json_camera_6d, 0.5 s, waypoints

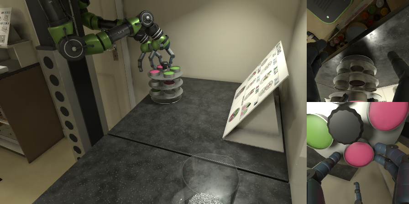R 44 -185 1042, 8 88 48, -99 12 -6, 60, tips 0 -39 146, 12 38 146, -12 37 146. L -12 -201 1177, 15 96 24, 94 -21 25, 109, tips 0 64 146, 12 -62 147, -12 -63 147. Base. Camera 1353, -7 -88 -48
{"right": {"position": [0.044, -0.185, 1.042], "rotation": [0.108, 0.467, -0.878, -0.991, 0.118, -0.059], "gripper": 0.060, "thumb": [0.000, -0.039, 0.146], "index": [0.012, 0.038, 0.146], "middle": [-0.012, 0.037, 0.146]}, "left": {"position": [-0.012, -0.201, 1.177], "rotation": [-0.296, -0.188, 0.937, 0.943, -0.215, 0.255], "gripper": 0.109, "thumb": [0.000, 0.064, 0.146], "index": [0.012, -0.062, 0.147], "middle": [-0.012, -0.063, 0.147]}, "base": [0.000, 0.000, 0.000]}

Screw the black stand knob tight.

{"right": {"position": [0.042, -0.208, 1.027], "rotation": [0.108, 0.466, -0.878, -0.991, 0.118, -0.059], "gripper": 0.060, "thumb": [0.000, -0.040, 0.146], "index": [0.012, 0.038, 0.146], "middle": [-0.012, 0.038, 0.146]}, "left": {"position": [-0.011, -0.201, 1.177], "rotation": [-0.296, -0.188, 0.937, 0.943, -0.215, 0.255], "gripper": 0.109, "thumb": [0.000, 0.063, 0.146], "index": [0.012, -0.062, 0.147], "middle": [-0.012, -0.063, 0.147]}, "base": [0.000, 0.000, 0.000]}
